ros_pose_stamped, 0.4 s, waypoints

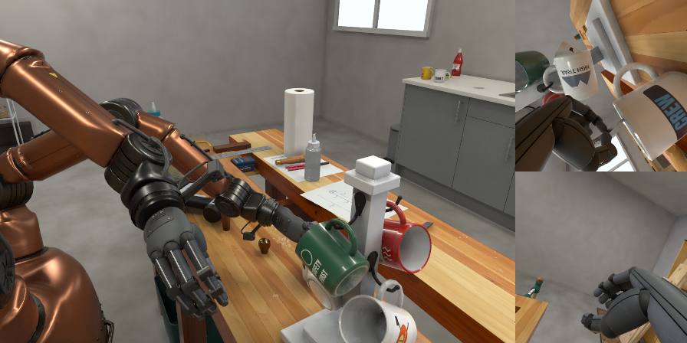R 328 -478 321, 34 -59 -73, -35 -80 49, 26, tips 13 20 104, 17 59 105, 3 58 105, -10 59 102. L 671 -174 121, 92 -11 -37, 10 99 -5, 0, tips 15 -28 90, 16 -44 92, 5 -38 54, -8 -35 48. Camera 230 -792 597, 39 84 -39, 91 -42 -1
right_pose: {position: {x: 0.3278, y: -0.4781, z: 0.3205}, orientation: {x: 0.923, y: -0.118, z: 0.223, w: 0.292}}
right_gripper: {position: 0.0260}
right_thumb: {thumb_x: 0.0125, thumb_y: 0.0201, thumb_z: 0.1041}
right_index: {index_x: 0.0173, index_y: 0.0590, index_z: 0.1049}
right_middle: {middle_x: 0.0032, middle_y: 0.0584, middle_z: 0.1051}
right_ring: {ring_x: -0.0103, ring_y: 0.0589, ring_z: 0.1024}
left_pose: {position: {x: 0.6708, y: -0.1736, z: 0.1207}, orientation: {x: 0.030, y: 0.827, z: -0.048, w: 0.559}}
left_gripper: {position: 0.0000}
left_thumb: {thumb_x: 0.0149, thumb_y: -0.0284, thumb_z: 0.0900}
left_index: {index_x: 0.0159, index_y: -0.0435, index_z: 0.0917}
left_middle: {middle_x: 0.0053, middle_y: -0.0377, middle_z: 0.0541}
left_ring: {ring_x: -0.0082, ring_y: -0.0355, ring_z: 0.0484}

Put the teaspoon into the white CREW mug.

right_pose: {position: {x: 0.3275, y: -0.4780, z: 0.3206}, orientation: {x: 0.923, y: -0.118, z: 0.223, w: 0.292}}
right_gripper: {position: 0.0259}
right_thumb: {thumb_x: 0.0124, thumb_y: 0.0202, thumb_z: 0.1041}
right_index: {index_x: 0.0173, index_y: 0.0598, index_z: 0.1050}
right_ring: {ring_x: -0.0103, ring_y: 0.0590, ring_z: 0.1024}
left_pose: {position: {x: 0.6869, y: -0.1754, z: 0.1134}, orientation: {x: 0.029, y: 0.827, z: -0.048, w: 0.559}}
left_gripper: {position: 0.0005}
left_thumb: {thumb_x: 0.0153, thumb_y: -0.0319, thumb_z: 0.0888}
left_index: {index_x: 0.0168, index_y: -0.0387, index_z: 0.0884}
left_middle: {middle_x: 0.0052, middle_y: -0.0372, middle_z: 0.0547}
left_ring: {ring_x: -0.0082, ring_y: -0.0351, ring_z: 0.0484}
